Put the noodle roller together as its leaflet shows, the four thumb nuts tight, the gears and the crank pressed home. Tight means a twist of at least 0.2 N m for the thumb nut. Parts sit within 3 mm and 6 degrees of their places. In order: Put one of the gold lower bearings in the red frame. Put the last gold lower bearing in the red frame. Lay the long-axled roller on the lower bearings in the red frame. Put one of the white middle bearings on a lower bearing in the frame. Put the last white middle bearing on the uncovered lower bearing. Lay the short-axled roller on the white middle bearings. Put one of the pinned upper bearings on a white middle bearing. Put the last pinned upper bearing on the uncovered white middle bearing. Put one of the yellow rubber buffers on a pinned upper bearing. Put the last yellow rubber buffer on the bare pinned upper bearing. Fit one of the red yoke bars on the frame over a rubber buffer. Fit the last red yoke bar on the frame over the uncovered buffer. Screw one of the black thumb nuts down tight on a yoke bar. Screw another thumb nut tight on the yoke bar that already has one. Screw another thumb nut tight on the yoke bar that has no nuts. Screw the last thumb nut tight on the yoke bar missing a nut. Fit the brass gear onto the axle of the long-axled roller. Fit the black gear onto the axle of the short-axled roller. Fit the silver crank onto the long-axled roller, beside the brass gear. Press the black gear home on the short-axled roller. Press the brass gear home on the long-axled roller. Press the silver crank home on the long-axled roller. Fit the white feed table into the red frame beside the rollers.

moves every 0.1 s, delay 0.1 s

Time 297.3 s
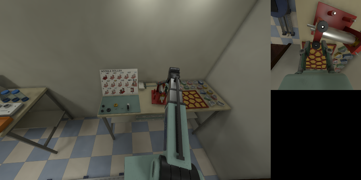C544 R576657403501600499469501595035e570604378

R500499500500427500500
R500500500499427500500
R500500499499428500500
R500501500500428500500
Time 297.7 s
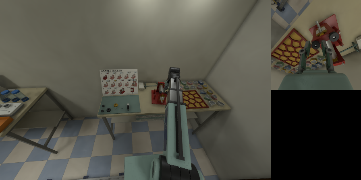C544 R576657402501600500411501546035e570604378

R500500500500434500500
R500500500500444500500
R500500500500460500500
R500500500500476500500
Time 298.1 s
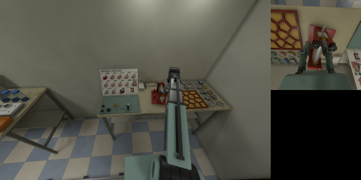C544 R576657402501600500402501479035e571604378

hold
hold
R500500500500499500478
hold
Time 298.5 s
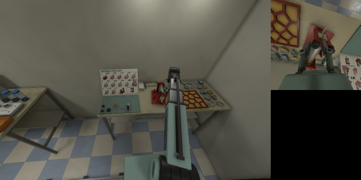C544 R576657402501600500406501465035e571604378

hold
hold
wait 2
R499500499500506500500
R499500499500516500500
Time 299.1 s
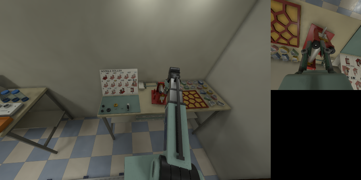C544 R576657402501600500406501465026e571604378

R499500499500533500500
R499500499500549500500
R500500499500562500500
R500500500500569500500
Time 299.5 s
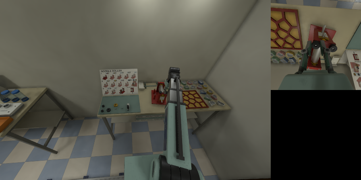C544 R576657402502600500400502498026e570604378

R500500500500572500500
R500500500500573500500
R500500500500574500500
R500500500500573501500
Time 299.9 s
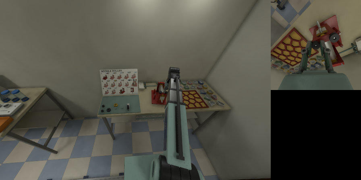C544 R576657402501600499420502560027e570604378

R500500500500573500500
R501500500500573500500
R501500499500574500500
R500500499501573500500
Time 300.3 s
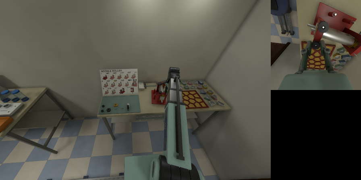C544 R576657403500600498494502600026e570604378

R500500499501573500500
R500500498500573500500
R500501498500573500500
R500500498499573500500
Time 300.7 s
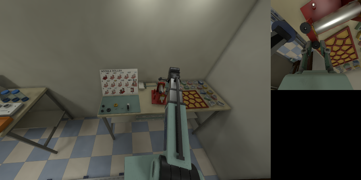C544 R576657403499600500558501581026e570604378

R500500498499567501500
R499500499500557500500
R499500499500541500500
R499499500500524500500
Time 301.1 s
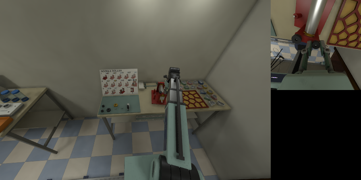C544 R576657402499600500598501522025e571604378

hold
hold
hold
hold
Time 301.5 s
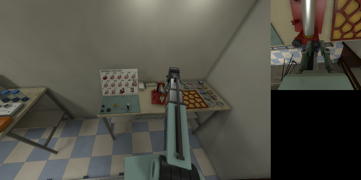C544 R576657402499600500600501502026e570604378

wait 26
R499499500500501500514
R499499500500501500512
hold
hold
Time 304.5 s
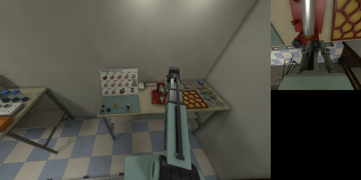C544 R576657402499600500600501501031e570604378

hold
hold
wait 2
R500500500500479500500
R500499500500458500500
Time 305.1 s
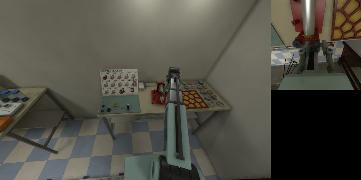C544 R576657402499600500600501503038e570604378

R500499500500440500500
R500499500500433500500
R500499500500430500500
R500498500500430500500
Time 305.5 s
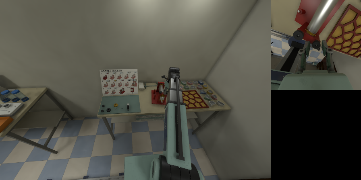C544 R576657402499600499582501557038e570604378

R500498500500430500500
R500498500500430500500
R500499500500430500500
R500499500500429500500
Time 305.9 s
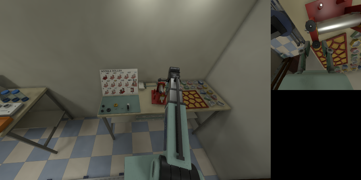C544 R576656402500600499521501598038e570604378

R500499500500429500500
R500498500500429500500
R500498500500430500500
R500498500500430500500
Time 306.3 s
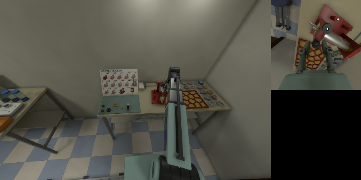C544 R576656402501600499448501585038e570603378

R500498500500430500500
R500499500500430500500
R500498500500430500500
R500498500500433499500
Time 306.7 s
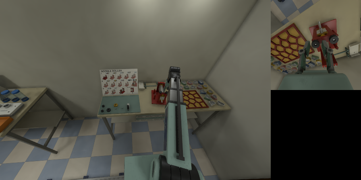C544 R575655402501600500404501527038e570603378

R500495500500450499500
R499492500
R493489500500485500500
R485489499500490500500
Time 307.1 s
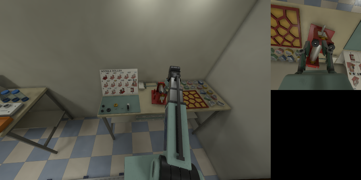C544 R575654402501600501403502476038e570602378

R470491498500486500500
R456495496500481500500
R447497496500477500500
R443499496500475500505
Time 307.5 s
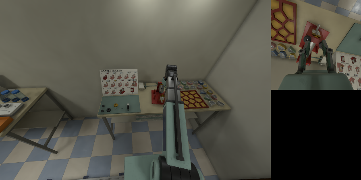C544 R564651401501600501409502458038e560599377

R442498497500475500500
R442498497500474500500
R442499497499474500500
R443500496499474501497
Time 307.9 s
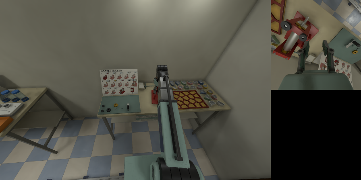C544 R548650400502600501422502437043e549599376

R442501496500474501500
R441502496500474501500
R438504496500474500500
R436507496500474500500
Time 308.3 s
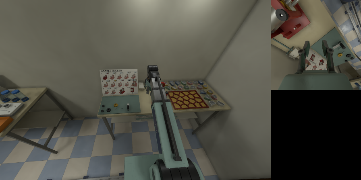C544 R528651399501600501446502416040e530599375

R435510496500474500500
R435511495500474501500
R435512495500474501500
R435511495500474501500
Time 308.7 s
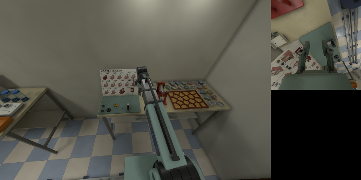C544 R510654397501600501468502405040e517601374

R435510494500474501500
R435509494500474500500
R435510495500474500500
R436511495500474500500
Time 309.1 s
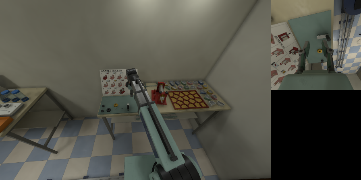C544 R490657395501600502496502400040e500604373

R437513495499474501500
R438514495499474501500
R439516495500474501500
R440517495500474501500
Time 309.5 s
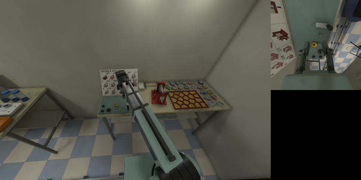C544 R468661394500600501527501404040e479608372

R440518494500474500500
R440518494500474500500
R439519495500474500500
R439519495500474501500
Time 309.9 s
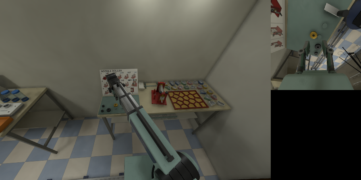C544 R449667392500600501553501415040e463613372

R440518496500474501500
R440518495500474501500
R443520495500474500500
R447523496500475500500
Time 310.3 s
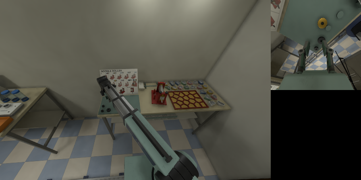C544 R433672391500600501572501431040e450616372

R454527498500476500500
R462530499500477501500
R475528499500484501500
R486524499
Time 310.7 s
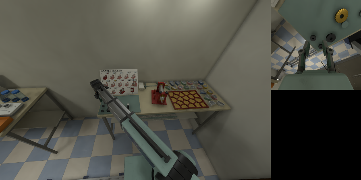C544 R419681390499600501588501452040e436623371

R495518499500496500500
R498513500
hold
R500504500
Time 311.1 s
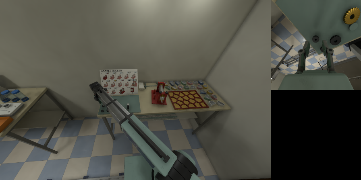C544 R417686390499600501590501457040e433629371

hold
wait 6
R500503500
R500507500
R500512500
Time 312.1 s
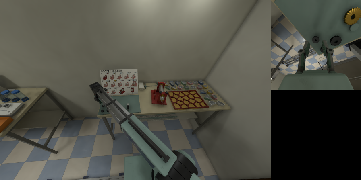C544 R417687390499600501590501457040e433630371

R499516500
R499518500
R499518500
R500515499
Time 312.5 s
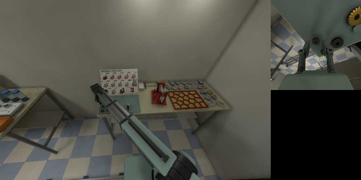C544 R416692390499600501590501457040e433634371

R500511499
hold
R500503500
hold
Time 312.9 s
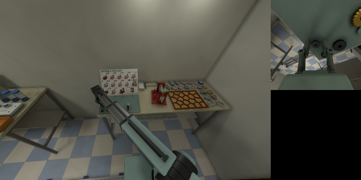C544 R416695389499600501590501457040e433637371

hold
hold
R500500500500500500474
hold
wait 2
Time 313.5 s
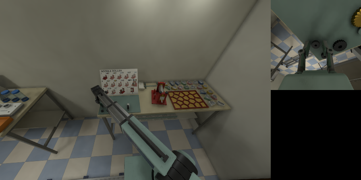C544 R416696390499600501590501457036e433637371

hold
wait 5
R500493500
R500485500
R500473500
